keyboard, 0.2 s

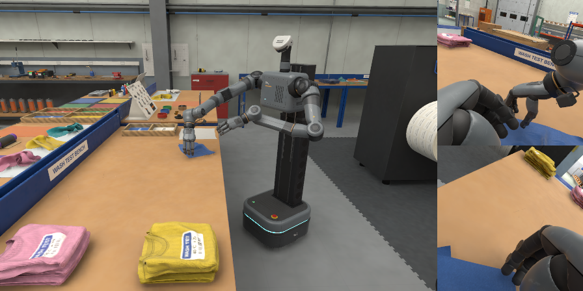R -155 580 1465, 0 100 -2, -2 -2 -100, 29, tips 17 24 124, 26 71 125, 6 68 125, -14 68 121. L 20 464 1535, -65 64 41, 59 8 80, 31, tips 17 -23 124, 26 -71 125, 6 -71 125, -15 -71 121. Base. Camera 606, 0 35 94, 100 -1 0

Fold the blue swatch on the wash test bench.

R> a1 f7 z6 ring -1 3 0
